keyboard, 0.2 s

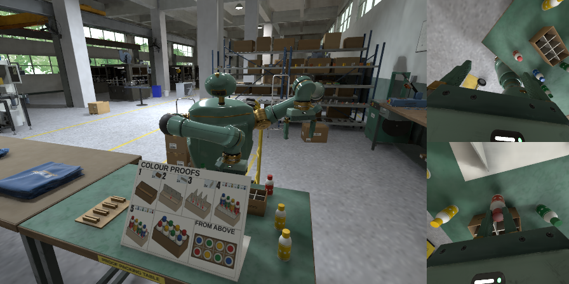R 64 442 761, 0 100 0, -94 0 34, 22. L 373 285 947, 0 100 0, -99 0 -17, 110. Base. Camera 1432, 0 31 95, 100 1 0

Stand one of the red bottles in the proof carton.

R> a1 r30 w7 x5
